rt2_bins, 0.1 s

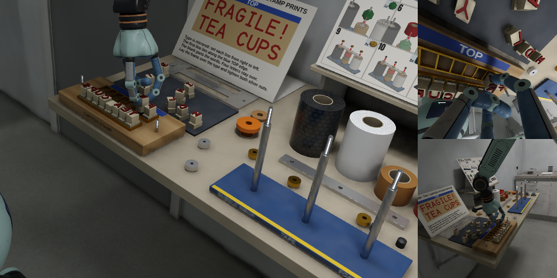R 389 -15 67, -10 -29 -95, 1 -96 29, 27, tips 0 28 102, 16 8 146, -16 9 146. Base. Camera -232 -695 589, 66 50 -56, 66 -74 11

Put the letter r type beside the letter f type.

0 128 128 128 128 128 128 233 128 128 128 128 128 128 128 128 128 128 128 128
